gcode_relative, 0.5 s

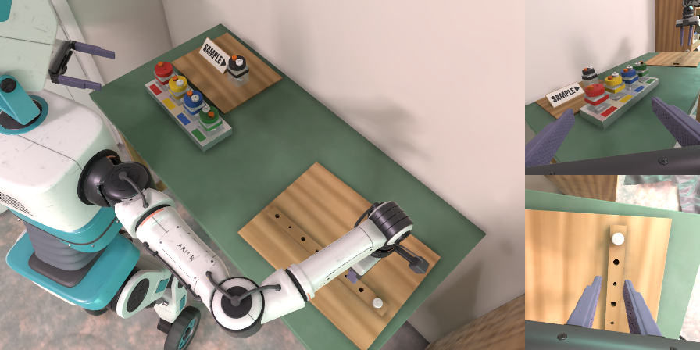R 182 -709 85, 0 1 -100, -91 42 0, 36. L 444 202 119, 33 -92 -21, -94 -33 0, 128. Base. Camera -199 -640 996, 48 23 -84, 43 -90 0

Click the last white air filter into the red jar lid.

T1 G91 G1 X-28.2 Y-59.6 Z-26.0 A-0.1 B-0.3 C0.0 S37.8
